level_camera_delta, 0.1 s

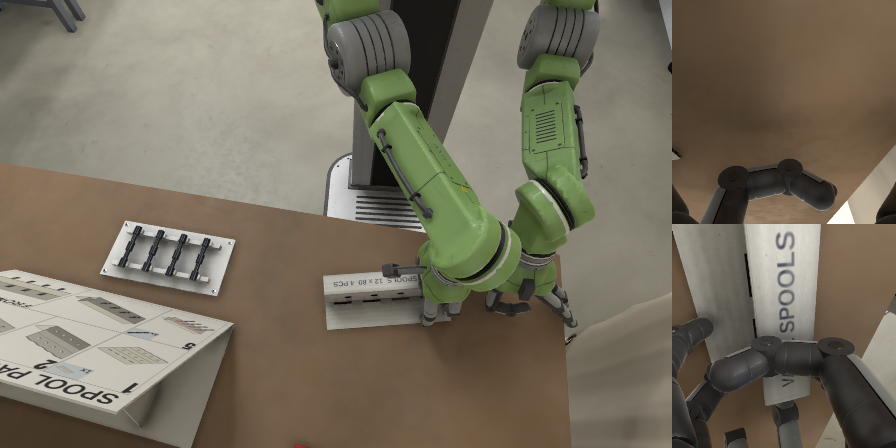R 152 658 228, 2 98 19, -7 -19 98, 19, tips 19 -59 146, 18 -25 93, -18 21 148, -18 -36 146. L 276 693 186, 2 96 -28, 99 -7 -14, 126, tips 18 99 131, 18 -112 119, -18 22 97, -18 103 128. Base. Camera 692, -1 89 45, 100 1 0

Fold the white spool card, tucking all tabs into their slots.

R499502499501500500500t500500500i500501502m500495499r500500500 L503513503499500491500t500500500i500516516m500500500r500500500 B500500500
